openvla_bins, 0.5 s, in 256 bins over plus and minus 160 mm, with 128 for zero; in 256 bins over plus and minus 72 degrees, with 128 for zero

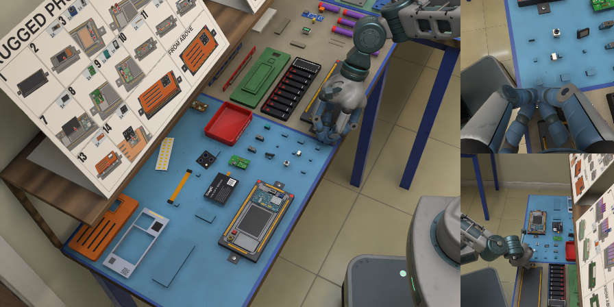R 236 -45 1289, -26 83 50, -10 -54 84, 5, tips 0 -9 158, 11 0 158, 0 16 158, -16 0 158. Base. Camera 1061, -8 -58 -81

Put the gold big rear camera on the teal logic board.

134 113 121 128 128 128 0 128 128 128 128 128 128 128 128 128 128 128 128 128 128 128
